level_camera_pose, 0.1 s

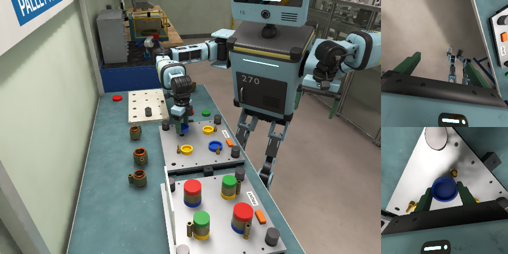R -39 634 964, 0 100 0, 44 0 90, 59. L 446 462 811, 0 100 0, -83 0 55, 110. Base. Camera 1589, 0 55 84, 100 0 0
R490659491500600500544500590059 L612615453500600500417500555110 B500500500

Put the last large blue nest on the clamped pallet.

R490661491500600500544500590049
